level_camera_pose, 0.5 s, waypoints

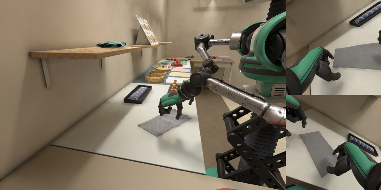R 218 308 781, -9 98 -17, -95 -4 31, 31, tips 15 15 125, 15 77 125, 6 44 74, -10 40 66, -21 39 59. L 113 307 618, 3 98 21, 92 6 -39, 36, tips 15 -11 124, 15 -81 125, 6 -44 74, -10 -40 66, -21 -39 60. Base. Camera 406, 0 33 94, 100 0 0
R555577445491598483405496531031t500500500i500500500m500500500r500500500l500500500 L528577405503598521592506461036t500500500i500500500m500500500r500500500l500500500 B500500500

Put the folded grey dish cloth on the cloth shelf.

R537580449507596473403500476036t500497500i500504500 L535580412493596528599503517036t500499500i500498500l500499500
